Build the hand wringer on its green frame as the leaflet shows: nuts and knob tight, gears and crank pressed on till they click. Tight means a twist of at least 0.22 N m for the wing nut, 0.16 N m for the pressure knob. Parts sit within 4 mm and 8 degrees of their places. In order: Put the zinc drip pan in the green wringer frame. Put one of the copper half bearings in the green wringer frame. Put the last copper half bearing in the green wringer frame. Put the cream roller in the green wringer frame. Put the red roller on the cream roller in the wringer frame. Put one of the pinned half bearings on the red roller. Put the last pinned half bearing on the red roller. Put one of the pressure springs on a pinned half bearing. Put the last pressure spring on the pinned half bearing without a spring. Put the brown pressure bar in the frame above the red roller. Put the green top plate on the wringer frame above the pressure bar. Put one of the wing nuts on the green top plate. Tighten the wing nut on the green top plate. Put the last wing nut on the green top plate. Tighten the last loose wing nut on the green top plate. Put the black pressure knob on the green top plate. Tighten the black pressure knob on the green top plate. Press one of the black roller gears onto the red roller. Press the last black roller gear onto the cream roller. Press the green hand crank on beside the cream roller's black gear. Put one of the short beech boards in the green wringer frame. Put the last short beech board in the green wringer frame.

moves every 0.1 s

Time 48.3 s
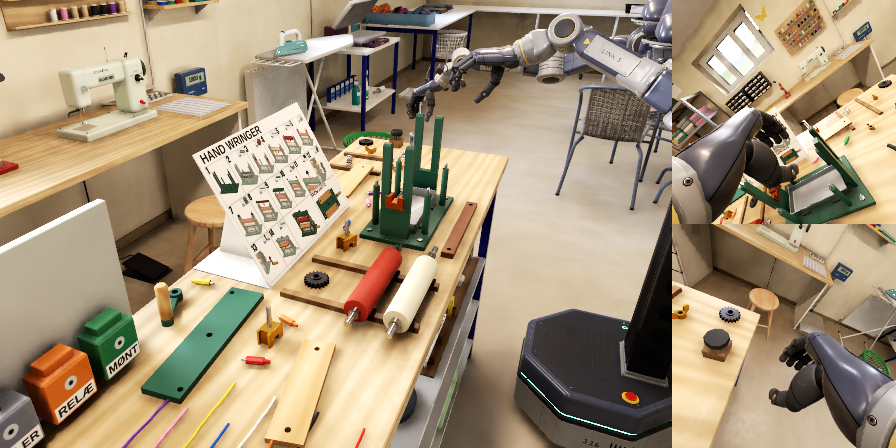C528 R574628704488598483419500558045t515517624i521577625m504578626r488578622l473580609e681583694 L577570554461590517583543463042t515482624i521425625m504425625r487424622l473422609e663561475

hold
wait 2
R502499501
L502499501
hold
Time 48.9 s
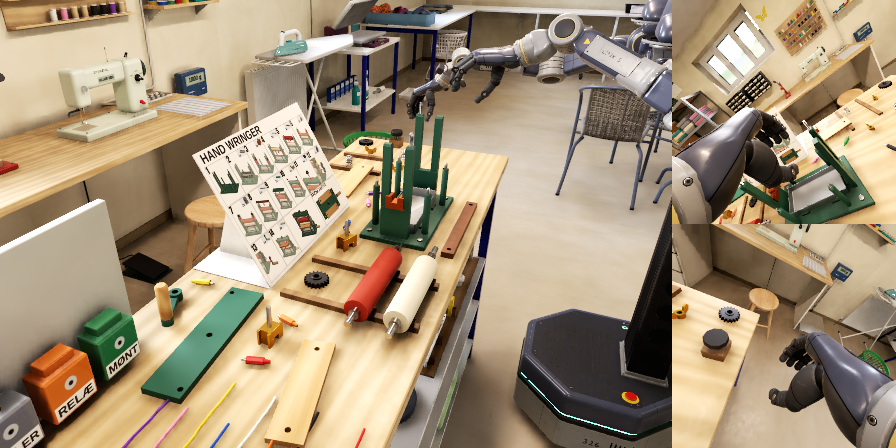C528 R574628704488598483419500558045t515517624i521577625m504578626r488578622l473580609e681583694 L578570554461590517583543464042t515482624i521425625m504425625r487424622l473422609e663561475

hold
hold
Re499495502
Re500488506
Re500483508
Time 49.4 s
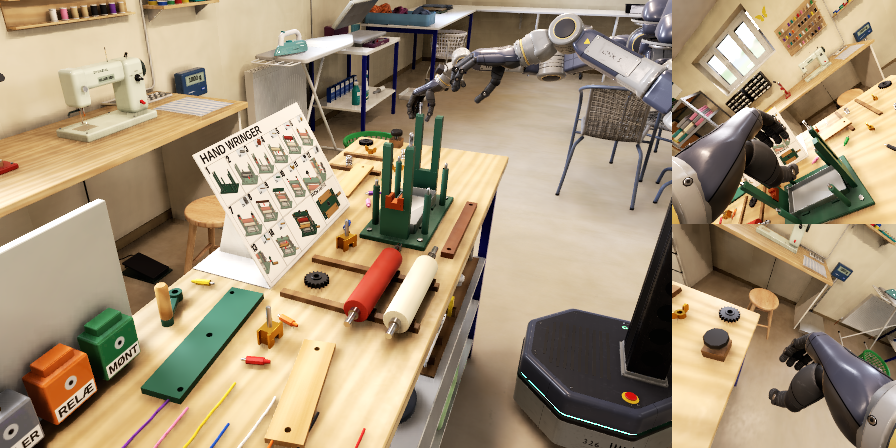C528 R574628704488598483419500558045t515517624i521577625m504578626r488578622l473580609e681581696 L578570554461590517583543464042t515482624i521425625m504425625r487424622l473422609e663561475

Re499481507
Re500480506
Re498481504
Re498480503 L502500500
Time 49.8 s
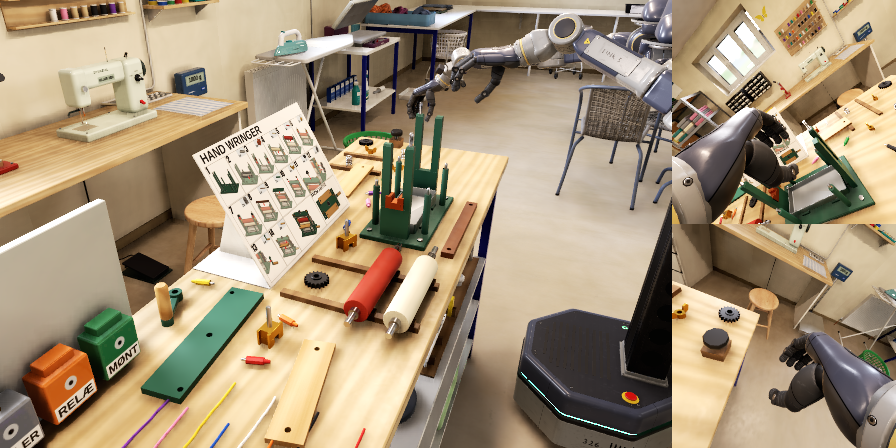C528 R574628704488598483419500558045t515517624i521577625m504578626r488578622l473580609e681573699 L578570554461590517583543464042t515482624i521425625m504425625r487424622l473422609e663561475

Re498479502
R502499500e497481501
Re495485499
hold
